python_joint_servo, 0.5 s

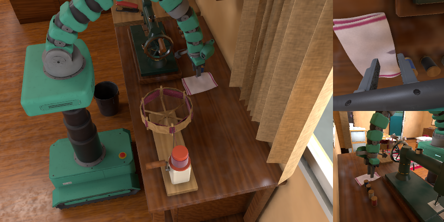R joints 3 18 0 22 3 10 -13, 640 -20 54, 13 2 -99, -15 99 0, 35. Torso joints 345. Camera 257 -1097 1118, 13 62 -77, 98 -21 -1
arm.servo_j([0.045, 0.319, -0.002, 0.382, 0.049, 0.177, -0.231])
arm.gripper.move(0.035)
torso.move(0.345)

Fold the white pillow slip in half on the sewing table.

arm.servo_j([0.135, 0.286, 0.030, 0.377, -0.019, 0.236, -0.318])
arm.gripper.move(0.106)
